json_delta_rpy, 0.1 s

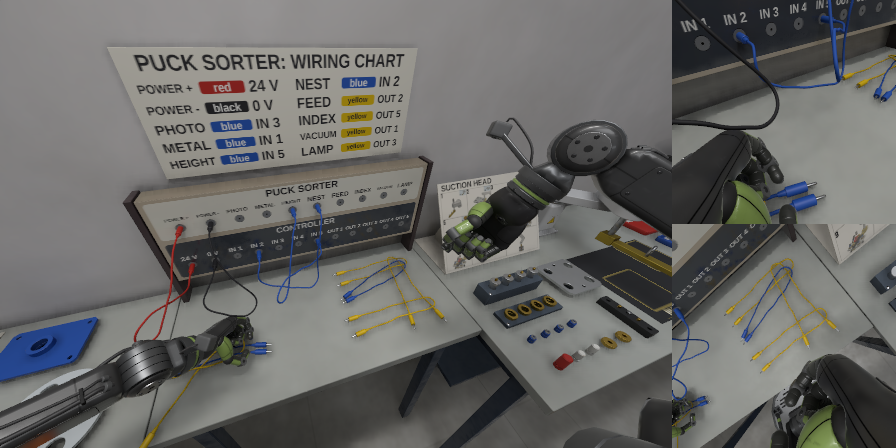R 351 -298 329, -4 87 -49, 37 -44 -82, 14, tips 17 27 106, 17 67 108, 7 43 74, -10 40 66, -21 40 59. L 442 85 32, -12 -51 -85, -97 23 0, 12, tips 17 -28 107, 17 -66 108, 6 -44 71, -10 -40 65, -22 -40 57. Base. Head -17 36. Camera 106 -27 608, 77 -24 -59, -29 -96 0

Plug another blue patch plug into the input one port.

{"left": {"grip": 0.13, "middle": {"middle_x": 0.0, "middle_y": -0.1, "middle_z": 1.2}}}
